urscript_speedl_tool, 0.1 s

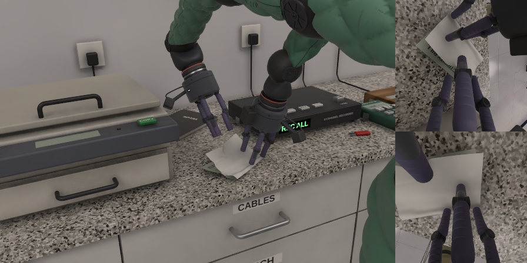R 122 431 899, -25 95 20, 19 -16 97, 47. L 40 367 908, 37 86 -36, 61 -51 -60, 36. Camera 454, -2 38 93, 100 4 0

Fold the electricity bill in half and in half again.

speedl(in_tool([0.002, -0.002, 0.010, 0.16, -0.20, -0.07]), a=5) # right
rq_move(138) # right
speedl(in_tool([0.000, 0.000, 0.000, 0.00, 0.00, 0.00]), a=5) # left
rq_move(165) # left
